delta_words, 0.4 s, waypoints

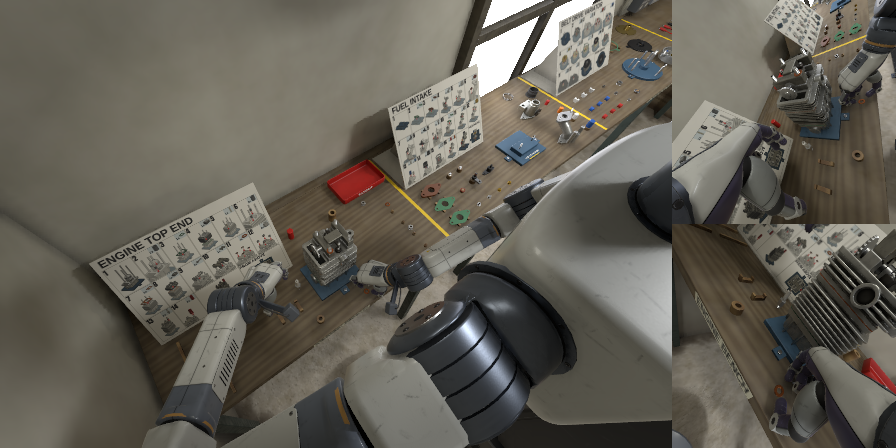R 91 945 369, 0 100 0, -89 0 45, 14, tips 17 26 106, 17 67 108, 6 43 74, -10 40 66, -21 39 60. L -152 781 296, 0 100 0, -22 0 -98, 81, tips 15 2 124, 24 -95 125, 6 -95 125, -10 -40 66, -21 -39 59. Base. Camera 950, 0 84 54, 100 0 0

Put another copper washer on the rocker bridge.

R left 1 down 6i500500499m500500500r500500500l500500500 L right 0 open 1t500500500m500500500r500500500l501500500 B500500500
